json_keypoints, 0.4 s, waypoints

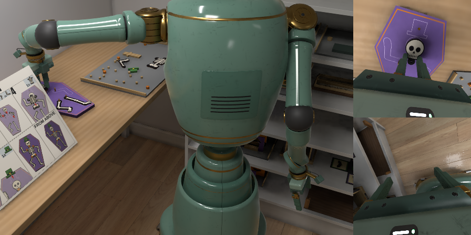R -29 -339 468, 0 -29 -96, -84 52 -16, 110. L 259 684 822, 2 -2 -100, 82 -58 3, 25. Base. Camera -1196 189 1648, 83 -2 -56, -3 -100 0
{"right": {"points": [-29.1, -304.1, 583.0, 25.3, -373.1, 478.6, -83.9, -305.6, 458.0]}, "left": {"points": [257.5, 687.1, 942.1, 277.7, 671.3, 822.7, 241.2, 697.1, 821.6]}, "base": [0.0, 0.0, 0.000]}

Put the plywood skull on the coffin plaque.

{"right": {"points": [-30.0, -304.4, 582.9, 24.7, -373.6, 478.8, -84.0, -305.5, 457.6]}, "left": {"points": [257.5, 687.2, 931.5, 267.6, 678.9, 811.8, 251.3, 690.5, 811.3]}, "base": [0.0, -0.1, -0.001]}
